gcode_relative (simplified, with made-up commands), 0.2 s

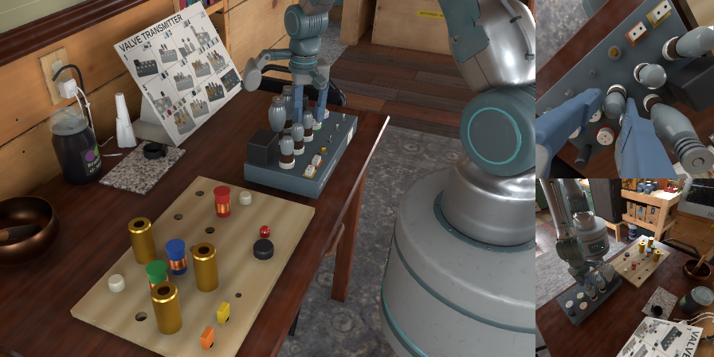R 532 -193 111, 1 1 -100, 67 74 1, 37. Camera -32 693 696, 48 -64 -59, -80 -60 0

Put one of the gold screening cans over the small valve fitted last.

G91 G1 X-0.1 Y3.6 Z39.3
